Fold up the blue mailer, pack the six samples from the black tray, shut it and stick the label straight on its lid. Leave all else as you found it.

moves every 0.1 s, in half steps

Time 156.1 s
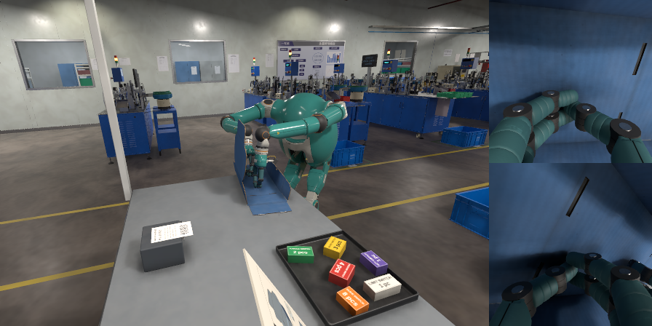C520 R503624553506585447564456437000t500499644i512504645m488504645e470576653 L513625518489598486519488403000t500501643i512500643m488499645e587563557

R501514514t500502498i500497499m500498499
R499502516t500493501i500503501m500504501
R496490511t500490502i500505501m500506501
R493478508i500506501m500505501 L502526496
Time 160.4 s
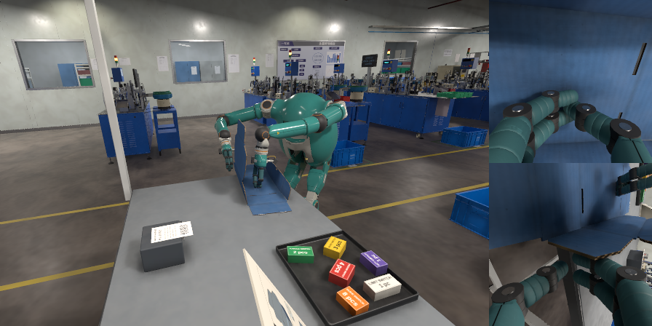C520 R477623573514558419510418443004t500489646i512510647m488510647e459580693 L513625518489598486519488403000t500501643i512500643m488499645e587563557

R524504502
R525502504
R526500501e498500501
R524500499
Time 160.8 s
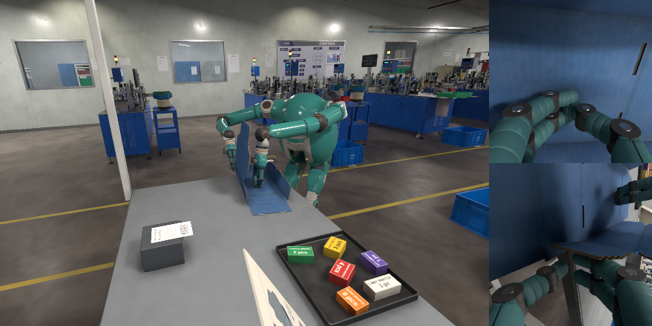C520 R482623574514557419510418444004t500489646i512510647m488510647e460582694 L513625518489598486519488403000t500501643i512500643m488499645e587563557

R525500496
R525498494
R526498491 L500526497
R523500488
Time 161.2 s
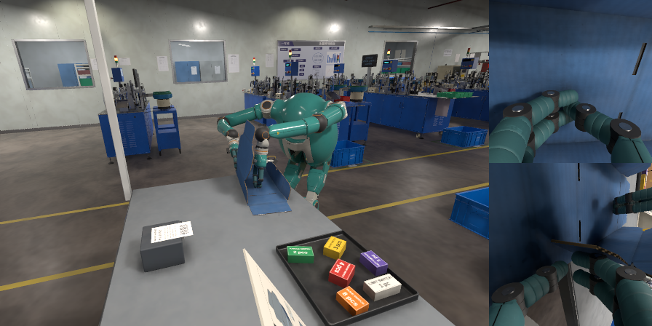C520 R488622573514557419510418444004t500489646i512509646m488510647e460583693 L513625518489598486519488403000t500501643i512500643m488499645e587563557

R524502485
R522500483
R520500480
R518502477i500501501
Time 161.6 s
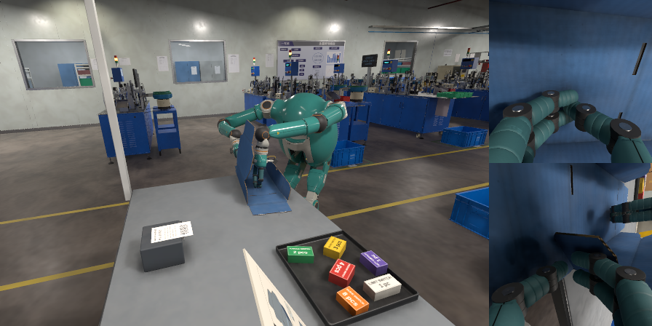C520 R493621570514557419510418444003t500489646i512509646m488510647e461586689 L513625518489598486519488403000t500501643i512500643m488499645e587563557

R518504477
R516504478
R518504481
R520502483i500502501
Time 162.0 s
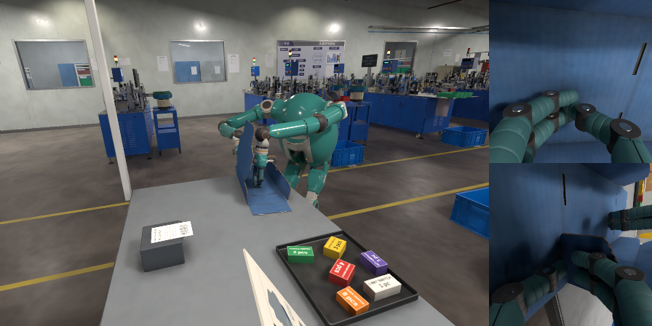C520 R497622566514557419510418444004t500489646i512509647m488510647e463589684 L513625518489598486519488403000t500501643i512500643m488499645e587563557

R521502482
R520500480
R520502480
R516502478i500500499
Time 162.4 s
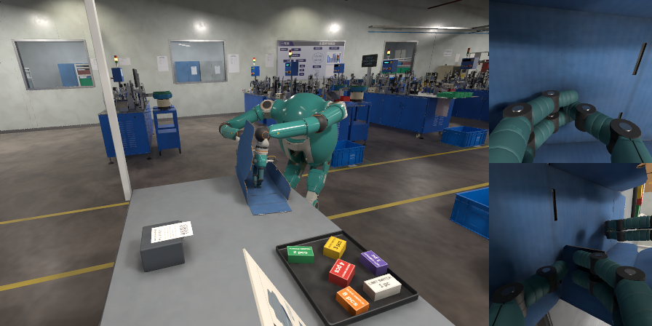C520 R502621563514557419510418444004t500489646i512511647m488509646e464592679 L513625518489598486519488403000t500501643i512500643m488499645e587563557

R508502474
R501500472m500502501
R496500471
R491502472
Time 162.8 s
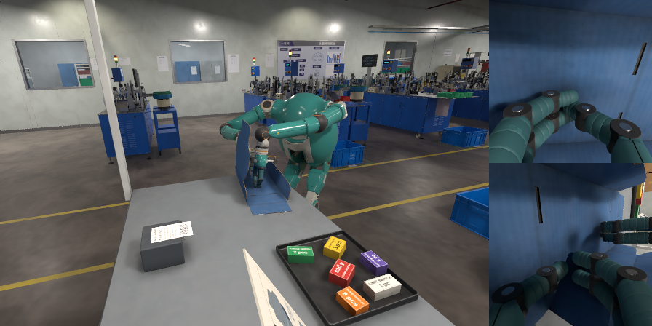C520 R502621557514557419510418444004t500489646i512510646m488509646e466592674 L513625518489598486519488403000t500501643i512500643m488499645e587563557

R487504472m500502501
R485504474
R484504475m500502500
R483504478
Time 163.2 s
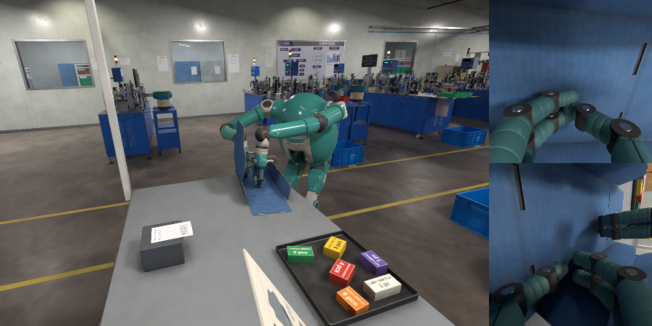C520 R499621552514557419510418444004t500489646i512510646m488510647e467591670 L513625518489598486519488403000t500501643i512500643m488499645e587563557

R488502484
hold
hold
hold
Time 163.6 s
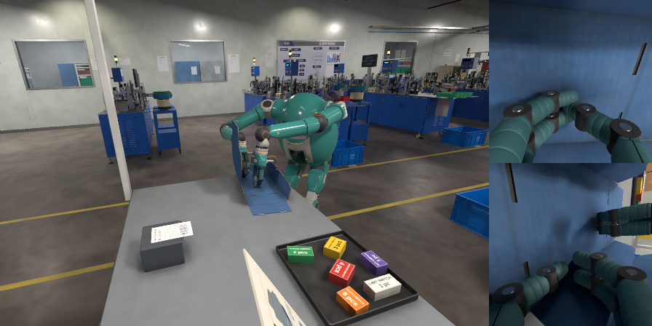C520 R498621551514557419510418444004t500489646i512510646m488511646e467591669 L513625518489598486519488403000t500501643i512500643m488499645e587563557

Rm500501501
hold
hold
R508504511
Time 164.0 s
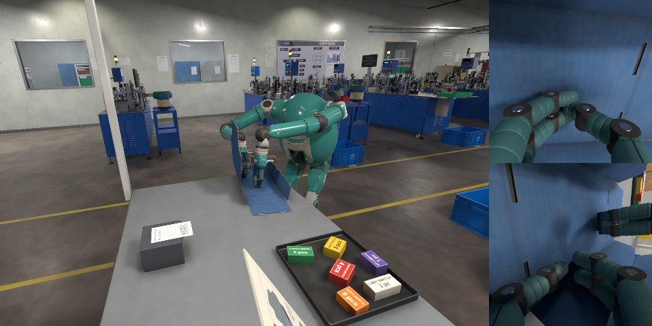C520 R499621551514557419510418444005t500489646i512510646m488511647e467591669 L513625518489598486519488403000t500501643i512500643m488499645e587563557

R519504526502500499500
R519502533e494500525
R512502536m500499500e492498529
R502506536e489498536
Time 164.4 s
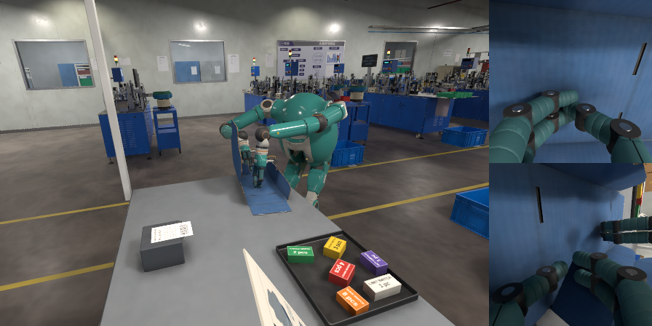C520 R502621559514558419510418443005t500489646i512510646m488511647e466591674 L513625518489598486519488403000t500501642i512500643m488499645e587563557

R493506535
R478504527
R464504519
R459504518
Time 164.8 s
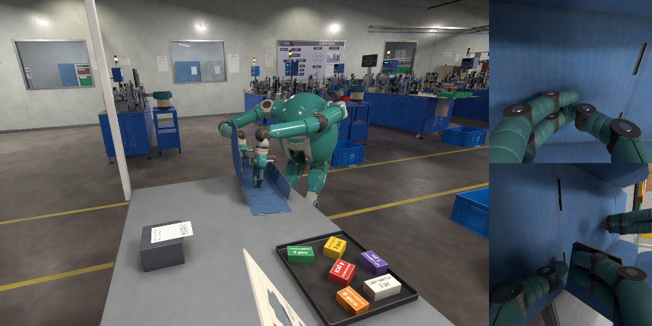C520 R497621565514557419510418443004t500489646i512510646m488510647e463590682 L513625518489598486519488403000t500501642i512500643m488499645e587563557

R462504523
R476502525m500500499
R492502526
R509502526
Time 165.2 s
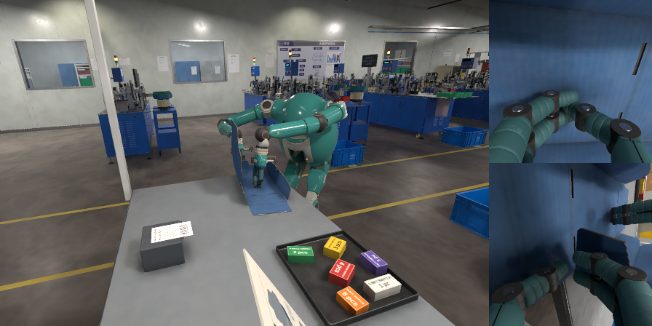C520 R493622572514557419510418443004t500489646i512510646m488510646e461587689 L513625518489598486519488403000t500501642i512500643m488499645e587563557

R519500526
R530500527
R536500525
R539500526
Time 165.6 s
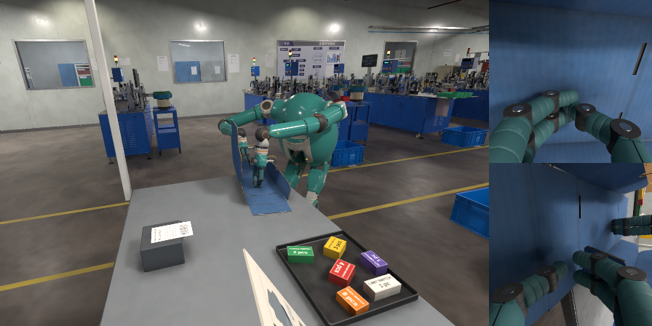C520 R500621578514557419510418443004t500489646i512510646m488510646e462588693 L513625518489598486519488403000t500501642i512500643m488499645e587563557

R541500525
R538502524
R536502521
R536502521
